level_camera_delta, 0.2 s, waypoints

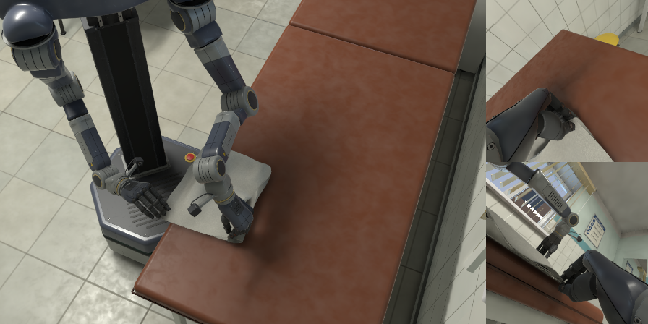R -230 1370 789, 73 40 -55, 32 -92 -24, 1, tips 16 37 125, 22 54 127, 3 52 126, -13 47 121, -27 49 109. L -25 1339 695, -14 99 3, -83 -14 54, 0, tips 15 -36 125, 21 -50 126, 2 -49 126, -12 -47 122, -28 -49 109. Camera 2073, 0 82 57, 100 0 0

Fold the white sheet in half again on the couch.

R500504501501500501499t504537481i497477490m502488494r501496498l500500500 L501500499500500500500t505462481i498520490m503510495r500500500l500500500
